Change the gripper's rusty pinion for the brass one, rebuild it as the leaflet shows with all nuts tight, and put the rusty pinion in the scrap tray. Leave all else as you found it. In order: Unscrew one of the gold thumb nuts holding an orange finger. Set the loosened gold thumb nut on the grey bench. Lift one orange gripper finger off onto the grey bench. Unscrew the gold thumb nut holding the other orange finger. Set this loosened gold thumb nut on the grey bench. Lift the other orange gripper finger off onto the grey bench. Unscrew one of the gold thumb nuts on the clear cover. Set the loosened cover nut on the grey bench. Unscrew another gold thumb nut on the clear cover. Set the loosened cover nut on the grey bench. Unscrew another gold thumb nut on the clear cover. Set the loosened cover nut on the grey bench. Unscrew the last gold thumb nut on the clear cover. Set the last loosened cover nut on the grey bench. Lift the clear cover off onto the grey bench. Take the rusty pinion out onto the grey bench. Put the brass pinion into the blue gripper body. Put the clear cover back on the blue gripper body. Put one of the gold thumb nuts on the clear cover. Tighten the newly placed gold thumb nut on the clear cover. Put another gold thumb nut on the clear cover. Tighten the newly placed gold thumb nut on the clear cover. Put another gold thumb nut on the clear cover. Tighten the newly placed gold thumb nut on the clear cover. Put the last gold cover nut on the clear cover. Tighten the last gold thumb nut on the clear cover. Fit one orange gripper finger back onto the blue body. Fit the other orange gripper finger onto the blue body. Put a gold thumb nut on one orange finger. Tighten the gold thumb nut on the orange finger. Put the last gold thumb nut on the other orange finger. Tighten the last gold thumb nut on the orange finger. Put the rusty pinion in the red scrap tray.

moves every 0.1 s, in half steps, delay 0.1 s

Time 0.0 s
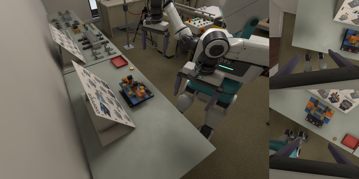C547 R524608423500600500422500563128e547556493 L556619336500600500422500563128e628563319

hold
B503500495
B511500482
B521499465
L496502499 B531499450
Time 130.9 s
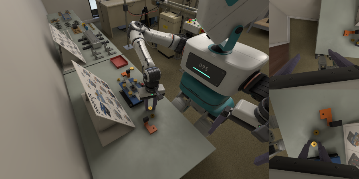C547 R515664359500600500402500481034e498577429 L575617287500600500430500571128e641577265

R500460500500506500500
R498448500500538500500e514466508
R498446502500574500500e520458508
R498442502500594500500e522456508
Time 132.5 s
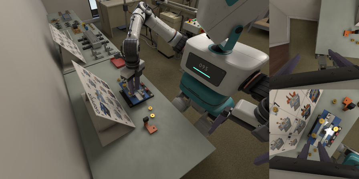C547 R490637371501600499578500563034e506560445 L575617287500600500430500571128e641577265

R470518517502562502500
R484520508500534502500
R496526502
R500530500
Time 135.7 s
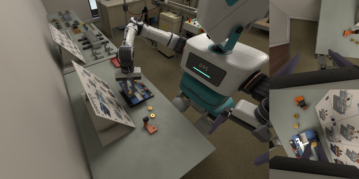C547 R486645374500600500403500476023e497579448 L575617287500600500430500571128e641577265

R500500502500392500500
R500500502500392500500e496510500
R500500500500392500500
R498500500500392500500
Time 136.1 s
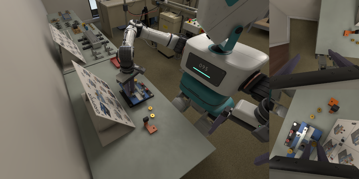C547 R486645374500600500451500413023e496582448 L575617287500600500430500571128e641577265

R498500500500392500500e496512498
R498500500500392500500
R498500500500392500500e498508500
R498500500500392500500
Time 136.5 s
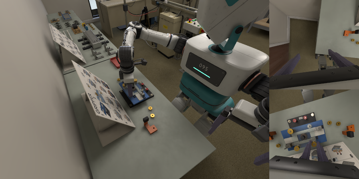C547 R486645374500600500531500405023e495584448 L575617287500600500430500571128e641577265

R500500500500392500500
R500500500500418500510e498506502
R500500500500460500506
hold
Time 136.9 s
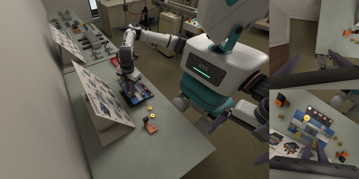C547 R486645374500600500584500446023e494586448 L575617287500600500430500571128e641577265

hold
hold
hold
R500500498500526500500
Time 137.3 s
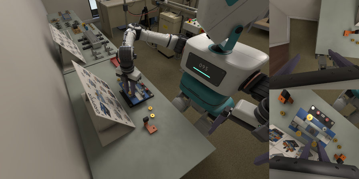C547 R486645374500600500584500446029e494586448 L575617287500600500430500571128e641577265

R500500498500574500500
R500500500500606500500e504488502
R500500500500616500500
R500500500500618500500e504486500
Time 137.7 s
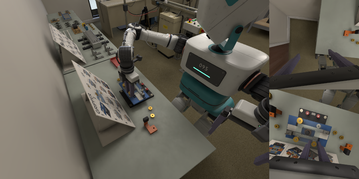C547 R486645374500600500540500409029e495584448 L575617287500600500430500571128e641577265

R500500500500618500500
R500498500500616500500e506484502
R500500502500616500500
R500500500500618500500
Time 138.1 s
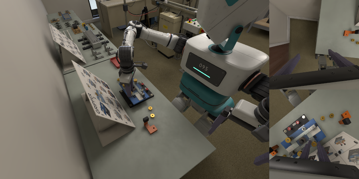C547 R486645374500600500454500411029e496581448 L575617287500600500430500571128e641578265

R500500500502618500500e506482498
R500500500502616500500
R500500500500616500500e506482498
R500500500500618500500
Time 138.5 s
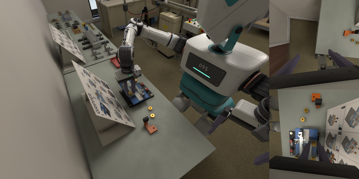C547 R486645374500600500402500479029e497578448 L575617287500600500430500571128e641577265

R500500500500618500500e508480498
R500500500500616500500
R500500500500616500500
R502500500500616500500e508480498
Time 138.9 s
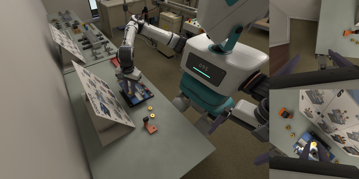C547 R486645374500600500422500563029e499574448 L575617287500600500430500571128e641577265

R500500500500618500500
R500498500500618500500e510478496
R500500500500616500500
R500500498500616500500e512478496
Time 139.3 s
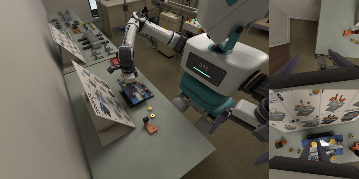C547 R486645374500600500500500600029e501570447 L575617287500600500430500571128e641577265

R500500500500618500500
R500498500500618500500e514476496
R500500500500616500500
R500500500500590500500e514480496
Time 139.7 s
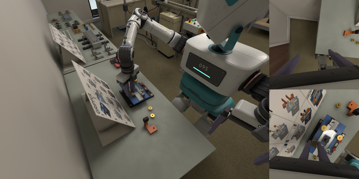C547 R486645374500600500578500563029e503565445 L575617287500600500430500571128e641577265

R500500500500544500500
hold
hold
hold
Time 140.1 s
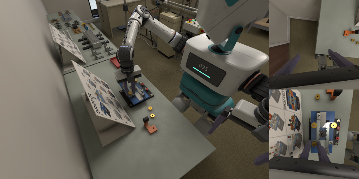C547 R486645374500600500593500537029e505563445 L575617287500600500430500571128e641577265

R500500500500498500471
hold
hold
hold
hold
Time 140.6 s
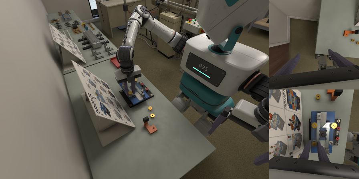C547 R486645374500600500593500538023e505563445 L575617287500600500430500571128e641577265

hold
R500500500500476500500
R500500500498432500500
R500500500498402500500e488520510
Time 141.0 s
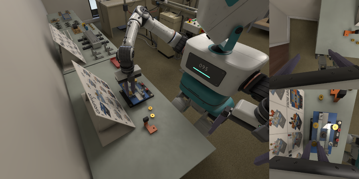C547 R486645374500600500575500566023e503565446 L575617287500600500430500571128e641578265

R500500500500394500500
R500500500500392500500
R500500500500392500500e490518506
R500500500500392500500
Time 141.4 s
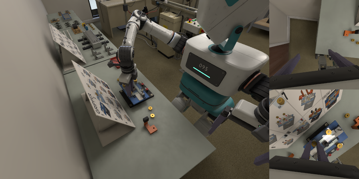C547 R486645374500600500513500599023e501569447 L575617287500600500430500571128e641577265

R500500500500392500500
R500500500500392500500e492518504
R500500500500392500500
R500500500500392500500e494514502
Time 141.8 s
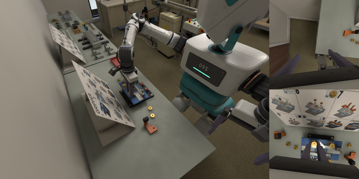C547 R486645374500600500437500577023e499574448 L575617287500600500430500571128e641577265

R500500500500392500500
R500500500500392500500
R500500500500392500500e494514502
R500500500500392500500
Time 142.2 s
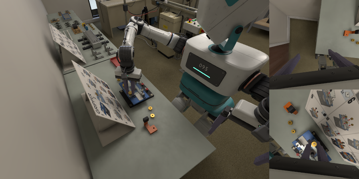C547 R486645374500600500400500506023e497577448 L575617287500600500430500571128e641577265

R500500500500392500500
R500500500500394498500e496512500
R500500500500394500500
R500500500500392500500
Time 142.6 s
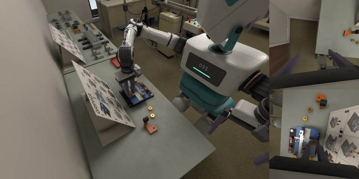C547 R486645374500600500427500432023e496580448 L575617287500600500430500571128e641577265

R500500500500392500500e496512500
R500500500500392500500
R500500500500392500500e496510500
R500500500500392500500
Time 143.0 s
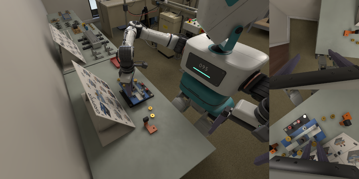C547 R486645374500600500500500400023e495583448 L575617287500600500430500571128e641577265

R500500500500392500500
R500500500500392500500e498510500
R500500500500392500500
R500500502500416500510
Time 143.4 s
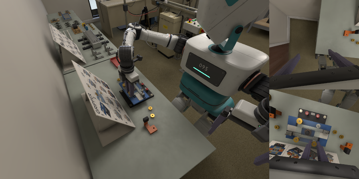C547 R486645374500600500573500431023e494586448 L575617287500600500430500571128e641578265

R500500502500460500506
R500500502500490500500
hold
hold
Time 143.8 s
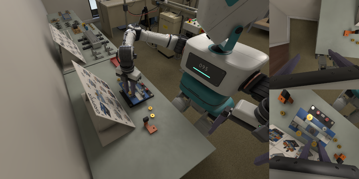C547 R486645374500600500584500446029e494587448 L575617287500600500430500571128e641577265

hold
R500500498500526500500e502490500
R500500498500574500500
R500500500500606500500
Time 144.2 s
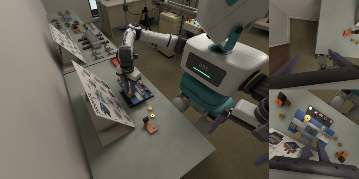C547 R486645374500600500559500419029e494586448 L575617287500600500430500571128e641577265

R500500500500616500500e504486500
R500500500500618500500
R502500500500616500500e506484500
R500500500500616500500
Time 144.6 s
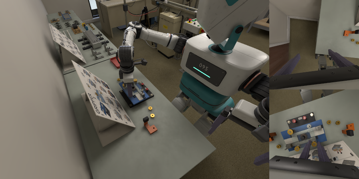C547 R486645374500600500486500401029e495583448 L575617287500600500430500571128e641577265

R500500500500616500500
R500500500500618500500e504484498
R500500500500618500500
R500498500500616500500e506482498
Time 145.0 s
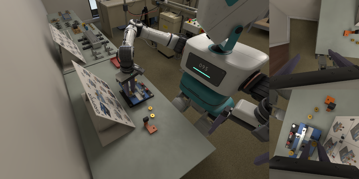C547 R486645374500600500414500449029e496580448 L575617287500600500430500571128e641577265

R500500500500616498500
R500500500500616500500e508480498
R500500500500618500500
R500500500500618500500
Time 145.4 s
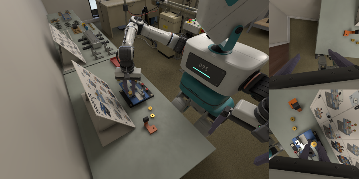C547 R486645374500600500406500534029e498576448 L575617287500600500430500571128e641577265

R500500500500616500500e508482496
R500500500500616500500
R500500500500618500500e510478496
R500500500500618498500
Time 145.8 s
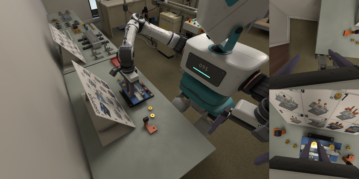C547 R486645374500600500467500594029e500572447 L575617287500600500430500571128e641577265

R500498500500616500500e510478496
R500500500500616500500
R500500500500616500500e512476496
R500500500500616500500
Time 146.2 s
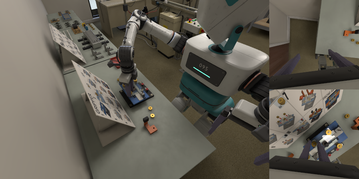C547 R486645374500600500561499579029e502567446 L575617287500600500430500571128e641577265

R500498500500616500500e516474494
R500500500500590500500
R500500500500544500500
hold
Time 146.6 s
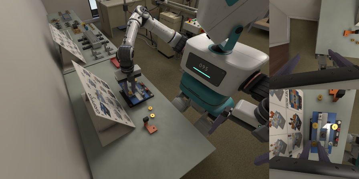C547 R486645374500600500593499538029e504563445 L575617287500600500430500571128e641577265

hold
hold
hold
R500500500500500500471
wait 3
